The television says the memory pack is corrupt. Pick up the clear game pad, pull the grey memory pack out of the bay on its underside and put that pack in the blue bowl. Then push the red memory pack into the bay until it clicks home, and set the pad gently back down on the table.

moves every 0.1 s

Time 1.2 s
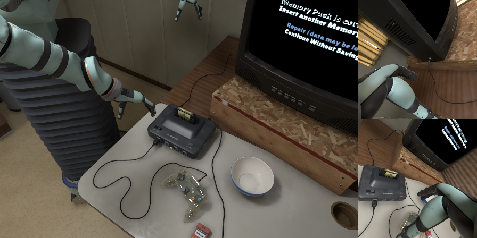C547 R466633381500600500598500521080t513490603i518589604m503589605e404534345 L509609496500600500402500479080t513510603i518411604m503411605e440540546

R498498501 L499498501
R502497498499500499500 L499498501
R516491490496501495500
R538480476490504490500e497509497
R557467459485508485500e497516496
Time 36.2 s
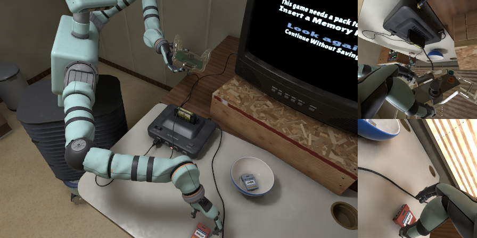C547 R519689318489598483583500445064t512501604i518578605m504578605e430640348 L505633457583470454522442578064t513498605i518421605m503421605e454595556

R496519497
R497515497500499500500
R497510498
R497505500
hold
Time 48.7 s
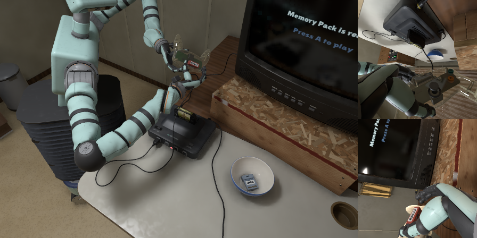C547 R515629439511462592588547508067t513499605i518580606m503579605e435644350 L505633457583470454523442578064t513498605i518421605m503421605e454595556

R499500472499500502500t500488499i500511499m500512500e487557507 L499497499499499500500
R495505472498501501500 L498496499497498502500
R492505478496502501500i500503499 L496495498495495505500
R492503484494503502500i500501500m500501500 L495495496493493507500
R492501489493504503500 L495492494491491509500
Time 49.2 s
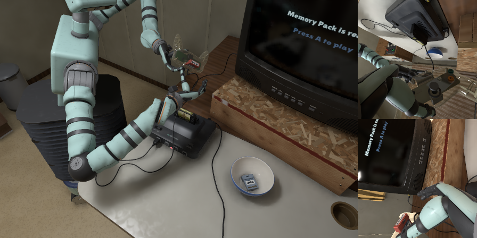C547 R513632427516469594586551501080t513490603i518589604m503589605e426659350 L504632455589474464520451585064t513498605i518421605m503421605e455595554

R492499494492504503500 L495491494490490511500
R492497496491503503500 L495491493489489511500t499464494m501512499e501496484
R492497497492503503500 L495491493489489511500e501497482
R492497496492504504500 L495491493489489511500e501498485
R493496496492504504500 L495491494489489511500e501499485
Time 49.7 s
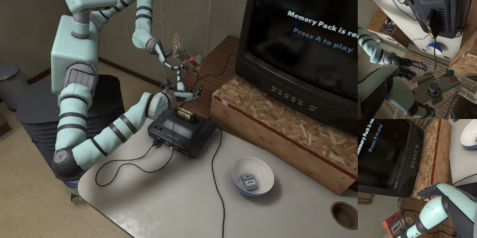C547 R509632424525486596582556487080t513490603i518589604m503589605e419647346 L503628452599490488509474596064t512498604i518421605m504421605e455592546

R493496497492504503500 L495491494490490510500e501499486
R493497496492504502500 L495491494490491510500e501500485
R492497496492503503500 L496491494490490510500e500498486
R492497497492503503500 L496492493490489511500e499497484
R494495497491502502500 L496492494489489511500
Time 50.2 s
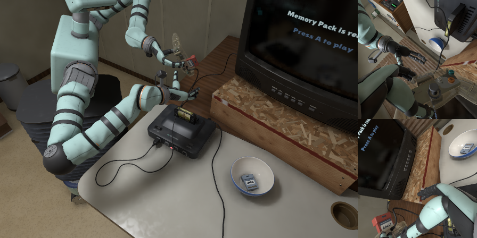C547 R506632421532502595577557473080t513490603i518589604m503589605e416641345 L501625449599510508493493599064t511498604i518422605m504421605e455591538

R495493498491500501500 L496492496489490511500t502464494m499513499
R496491499491499500500 L497493497489490511500
R496490500491498499500 L497493498489489511500
R497490500491497499500 L497493498489489511500
R497490499491497499500 L497494498490490510500
